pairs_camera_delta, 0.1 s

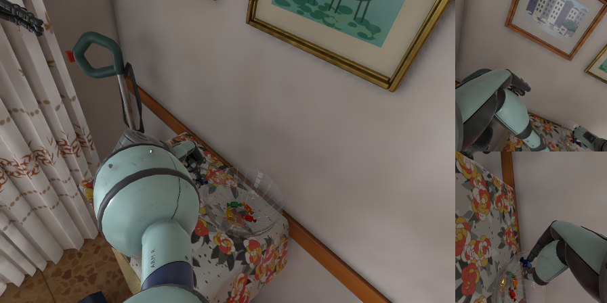R -72 65 632, 46 66 59, 9 -70 71, 4, tips 14 33 124, 16 60 125, 7 44 66, -10 42 59. L -427 -236 530, 74 65 16, -40 62 -67, 96, tips 15 12 123, 21 -106 124, 4 -106 125, -13 -107 122. Camera 1527, 10 -71 -70

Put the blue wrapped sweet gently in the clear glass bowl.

R: position x=+46 y=+15 z=+2 rotation rx=-1.8 ry=+6.4 rz=+4.0 grip=-4 thumb thumb_x=+0 thumb_y=+6 thumb_z=-1 index index_x=+1 index_y=-6 index_z=-2 middle middle_x=+0 middle_y=+0 middle_z=+0 ring ring_x=+0 ring_y=+0 ring_z=+0 | L: position x=+0 y=+0 z=+0 rotation rx=+0.0 ry=+0.1 rz=+0.0
